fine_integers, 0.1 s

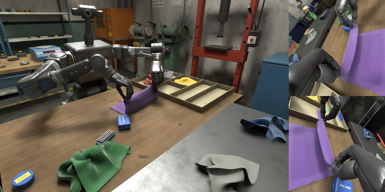R 538 -94 905, 3 4 -100, 64 77 5, 1, tips 15 41 123, 21 57 126, 4 57 126, -13 49 121, -28 51 109. L 541 126 914, 3 -3 -100, -65 76 -4, 0, tips 16 -45 122, 17 -60 127, 3 -53 125, -12 -49 122, -28 -51 109. Base. Camera 1167 -585 1272, -64 64 -42, 71 70 -2
53805,-9446,90525,10615,29399,672,84,1508,4102,12337,2063,5672,12619,437,5700,12596,-1292,4946,12133,-2799,5112,10927,54143,12586,91393,-10781,29305,-606,0,1569,-4531,12233,1659,-5970,12670,307,-5272,12481,-1222,-4857,12189,-2797,-5067,10935,0,0,0

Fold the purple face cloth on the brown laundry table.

51980,-9587,90632,10606,29372,853,0,1609,5276,11904,2034,4657,12246,402,5134,12329,-1293,4985,12134,-2793,5154,10928,52474,12646,91497,-10840,29276,-805,0,1894,-6962,11023,1927,-3783,11833,425,-4570,12137,-1222,-4851,12190,-2791,-5063,10936,-7,13,1
